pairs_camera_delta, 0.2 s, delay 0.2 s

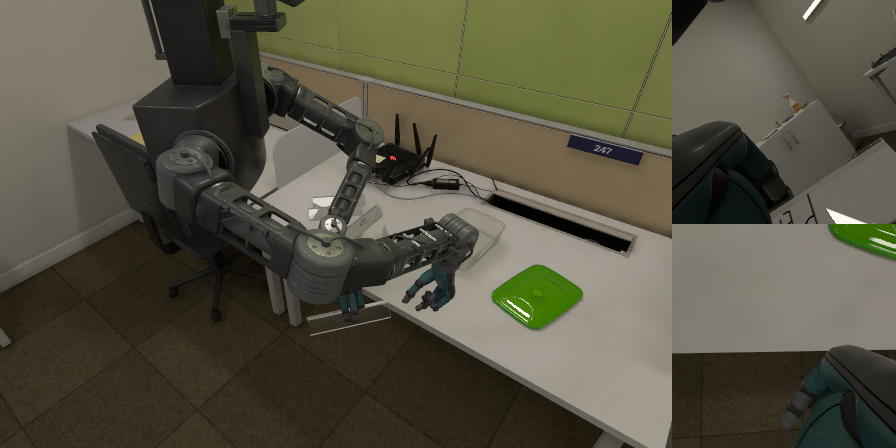R 191 192 1062, -69 67 28, 68 46 57, 22, tips 15 21 125, 15 72 126, 6 44 74, -10 40 66. L 31 224 1019, 19 98 11, -21 -8 98, 35, tips 14 0 124, 21 -50 123, 6 -51 123, -10 -33 68. Base. Camera 955, -4 -79 -61

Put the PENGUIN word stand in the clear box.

R: position x=+0 y=+0 z=+0 grip=-1 thumb thumb_x=+0 thumb_y=+0 thumb_z=+0 index index_x=+0 index_y=+0 index_z=-1 middle middle_x=+0 middle_y=+0 middle_z=+0 ring ring_x=+0 ring_y=+1 ring_z=+0 | L: position x=+23 y=-37 z=+22 rotation rx=+0.5 ry=-1.2 rz=-0.4 grip=-15 thumb thumb_x=+0 thumb_y=-8 thumb_z=+1 index index_x=+0 index_y=+6 index_z=-3 middle middle_x=+0 middle_y=+6 middle_z=-4 | base forward=+0 left=+0 turn_left=+0.0
